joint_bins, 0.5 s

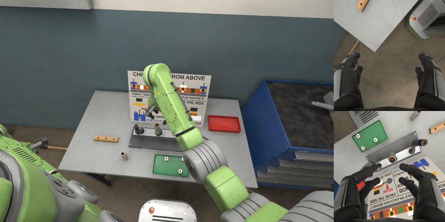R joints -33 10 59 44 118 150 86, 492 72 1044, -1 -1 -100, 41 91 -1, 47, tips 18 -33 146, 18 30 146, -18 30 146, -18 -30 146. L joints 64 -32 82 63 119 150 95, 241 521 1019, 0 0 -100, -76 -65 0, 126, tips 18 74 147, 18 -74 146, -18 -74 146, -18 74 147. Torso joints 817. Base. Head 5 55. Camera 104 8 1653, 57 5 -82, 9 -100 0

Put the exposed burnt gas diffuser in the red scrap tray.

100 189 70 110 154 94 134 92 128 124 130 128 137 131 128 137 131 128 119 131 128 127 128 128 128 128 128 255 128 128 128 128 128 128 128 128 128 128 128 128 128 128 128 128 128 128
